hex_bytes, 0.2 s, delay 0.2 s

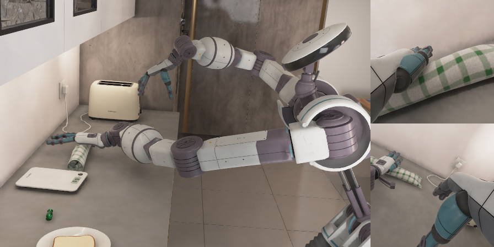R -98 482 2077, 0 100 1, -97 0 24, 119, tips 22 -14 152, 30 130 154, 5 130 155. L -421 744 1904, -47 86 18, 88 46 11, 32, tips 66 -130 92, 37 -177 119, 6 -186 130. Camera 726, 2 28 96, 100 -7 0

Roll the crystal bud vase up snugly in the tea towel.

8008008008008008000008008008008008008008008008008137DF7C0800800800BAF8398067FF800800800800800800
